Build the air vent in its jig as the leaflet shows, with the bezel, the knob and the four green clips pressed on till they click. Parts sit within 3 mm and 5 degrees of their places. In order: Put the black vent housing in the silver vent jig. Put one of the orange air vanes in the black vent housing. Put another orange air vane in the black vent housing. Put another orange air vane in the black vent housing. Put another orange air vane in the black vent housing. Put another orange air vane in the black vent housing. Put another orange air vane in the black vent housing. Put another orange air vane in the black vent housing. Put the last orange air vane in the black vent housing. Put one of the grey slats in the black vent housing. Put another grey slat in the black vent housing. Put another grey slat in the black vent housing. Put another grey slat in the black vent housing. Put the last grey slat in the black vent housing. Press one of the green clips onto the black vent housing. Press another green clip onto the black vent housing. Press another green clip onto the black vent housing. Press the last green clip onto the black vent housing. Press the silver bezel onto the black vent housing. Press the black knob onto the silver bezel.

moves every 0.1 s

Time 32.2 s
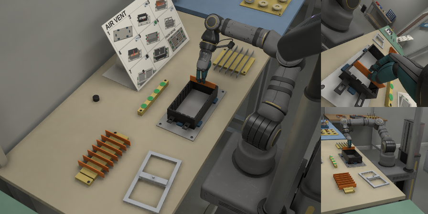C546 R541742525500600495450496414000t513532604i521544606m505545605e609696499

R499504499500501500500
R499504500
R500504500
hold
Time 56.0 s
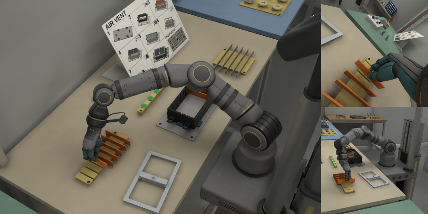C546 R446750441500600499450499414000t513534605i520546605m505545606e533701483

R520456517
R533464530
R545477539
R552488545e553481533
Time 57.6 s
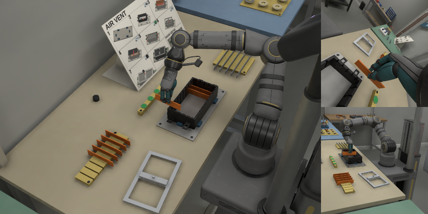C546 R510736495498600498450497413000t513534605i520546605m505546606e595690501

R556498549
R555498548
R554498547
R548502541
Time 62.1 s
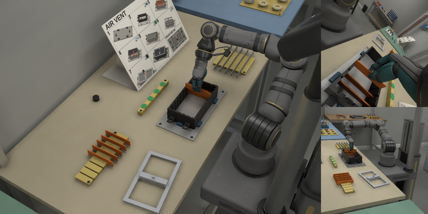C546 R536744516499600496451496413000t513534604i520546605m506546606e612699499

Rm499497499
hold
hold
hold
hold
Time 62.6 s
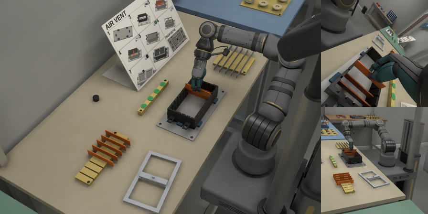C546 R536744516501600495451496413000t513534604i520546605m505546606e611699500

R499501500499500499500
R499501501499500498500
R499502501499500497500
hold
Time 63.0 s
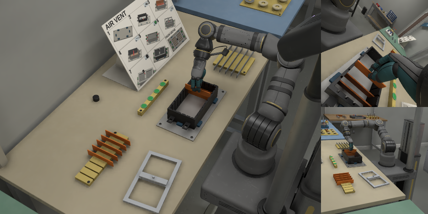C546 R536744516503600494451496413000t513534605i520546605m505546606e610699501

R499502500499501498500
R499505500
R499510501498500499500
R499516501498500500500
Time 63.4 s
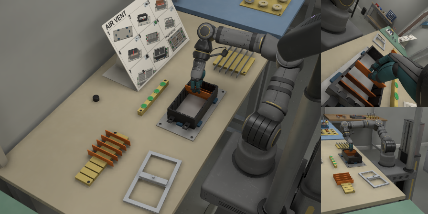C546 R536746516504600493451496413000t513534605i520546605m505546606e609699501

R499520501498500500500
R500521501498500501500
R500519500t500502500
R500513500t500499500i500501500m500501500
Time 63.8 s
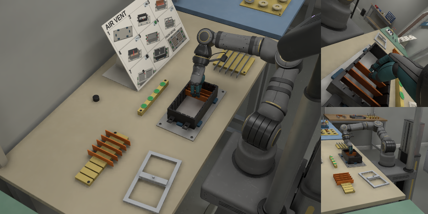C546 R536753517504599490451493413000t513535604i520545605m505544605e610702503

Rt500498500
Rt500498500i500502500m500502500
Rt500498500i500502500m500503500
Rt500497500i500503500m500503500
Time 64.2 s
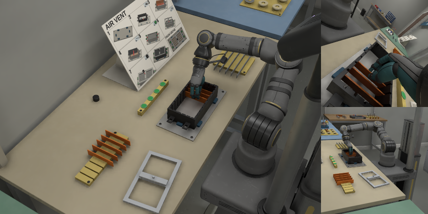C546 R536754517503599490451493413001t513533604i520547605m505547605e610702503

Ri500503500m500503500
Rt500498500i500501500
Rt500498500
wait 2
R500492500
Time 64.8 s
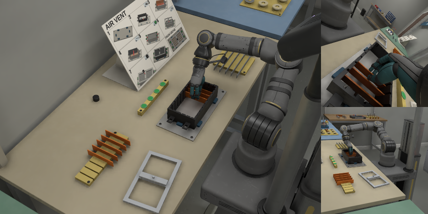C546 R536754517503599490451493413007t512530604i520549605m505550605e610702503

R499482500t500497500i500502500m500502500
R497466498
R492456494
R477462482
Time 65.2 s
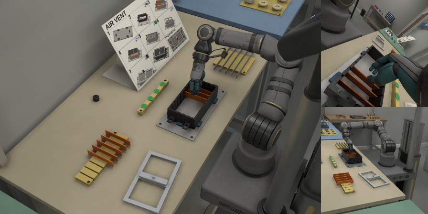C546 R536748516503599490451493413011t512527604i520551605m505551605e609699502

R461475469501500500500e482488501
R450489459501500501500
R444496453501500501500
R443499452501501501500
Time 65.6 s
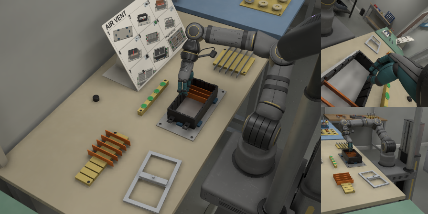C546 R522739505503600492451494413012t512527604i520551605m505552605e602695502

R442501451502501501500
R442501451
R442501451502500502500
R441501451
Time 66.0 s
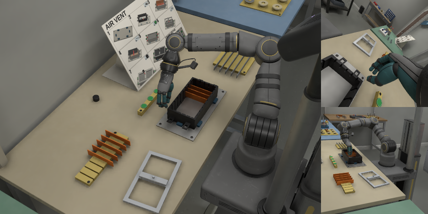C546 R503740490503600494450496413012t512527604i520551605m505552605e589692503

R441501452502500502500
R441501452
R442501452502501502500
R442501451502501502500
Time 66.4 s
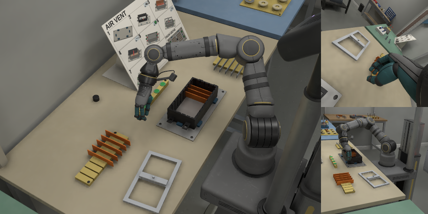C546 R485740475502600495451497413012t512527604i520551605m505552605e572690502

R442501451502501502500
R441501451502501502500
R441502452502501502500
R442504452
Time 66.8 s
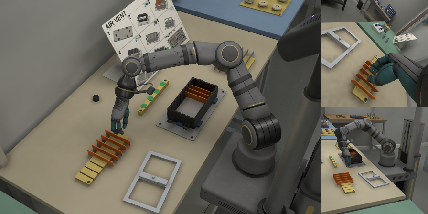C546 R468740462501600497450498413012t512527604i520551605m505552605e553692495

R445509454502500502500
R457520464e457522476
R471532476
R484537488501501501500
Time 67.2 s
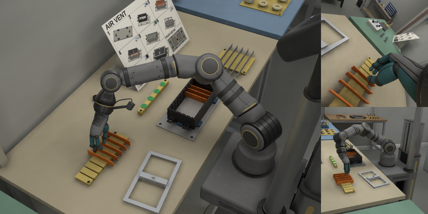C546 R451745448500600499450499413012t512527604i520551605m505552605e538698487

R493535495
R497529499
R499522500
R500514501
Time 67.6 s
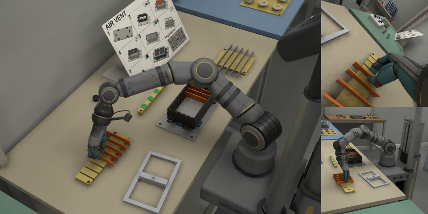C546 R449755447500600499450499414012t512527604i520551605m505552605e536702488

hold
hold
hold
hold
hold
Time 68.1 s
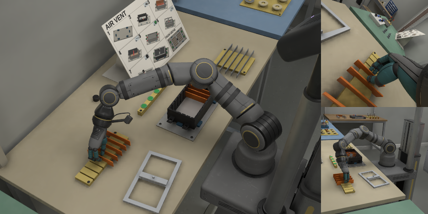C546 R449757447500600499450499414012t512527604i520551605m505552605e536702488

hold
hold
R501499501
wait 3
Rt501503500i500498500m500497500
Rt501505500i500496500m500495500
Rm500495500
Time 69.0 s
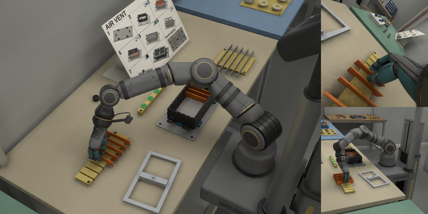C546 R449757447500600499450499414006t513530604i520549605m505548606e536702488

Rt500504500i500496500m500494500
Rt500504500i500496500m500494500
Rt500504500i500496500m500499499
Rt500501500m500498499
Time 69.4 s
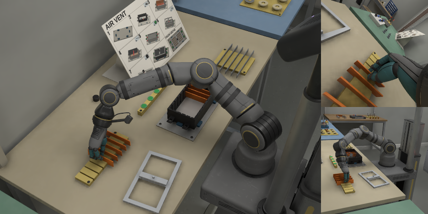C546 R449757447500600499450499414001t513532605i521545606m505546606e536702488

Rt500504498i499499499m500496498
R501498500
R501492500
R501483501
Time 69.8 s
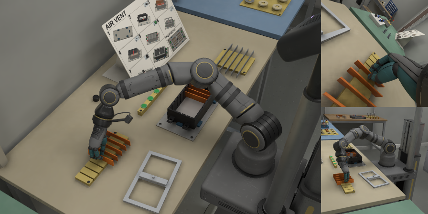C546 R449756447500600499450499414000t513532604i520545605m506545606e536702488

R501470501
R503459503
R514455511
R527458522
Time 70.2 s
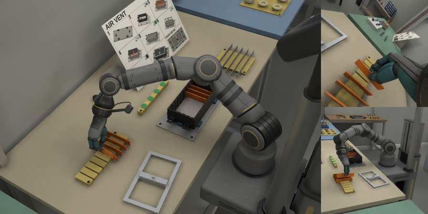C546 R450746448500600499450499414000t513532604i520546605m506544606e538698487

R541471533
R550483540e551481528
R555492544499500500500
R558495546
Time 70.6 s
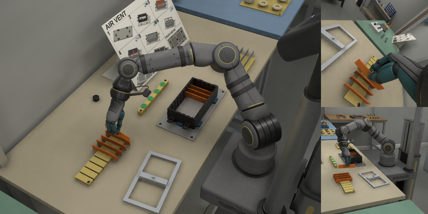C546 R466738461499600499449499414000t513532604i520546605m506544606e553691494

R559496546
R559497546
R559497546
R559497547499499500500
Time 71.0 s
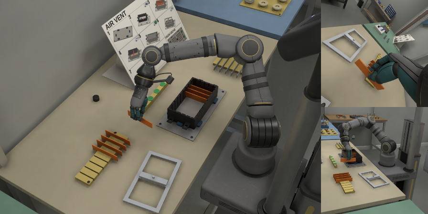C546 R485737475498600499449498414000t513532604i520546605m506544606e572688500

R559497547
R558497547
R558497546e552510502
R558497546
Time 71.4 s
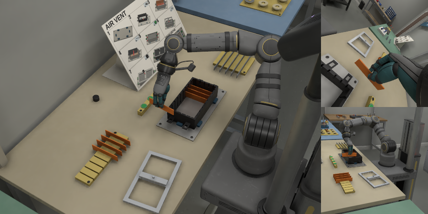C546 R504736489498600498450497414000t513532604i520546605m506544606e590689501

R558497546499500499500
R558497547
R557497546499500500500
R554498543
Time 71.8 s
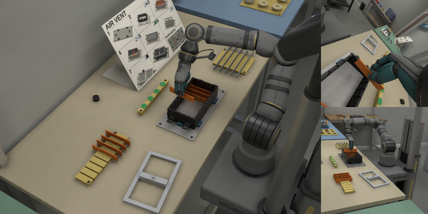C546 R522735503497600497450496414000t513532604i520546605m506544606e604693500

R545505536
R534512527
R520516517
R510515509
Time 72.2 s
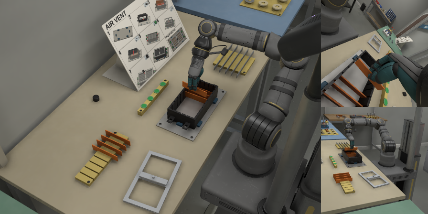C546 R533738511497600497450496414000t513532604i520546605m506544606e612696498

R504512504
hold
R499504500
R499502500
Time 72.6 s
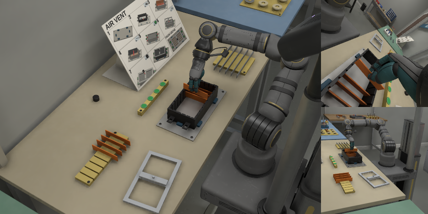C546 R533741512498600497450496414000t513532604i520546605m506544606e612697499

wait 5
R499500500
hold
hold
R499501500500498500500
R500501500500496500500
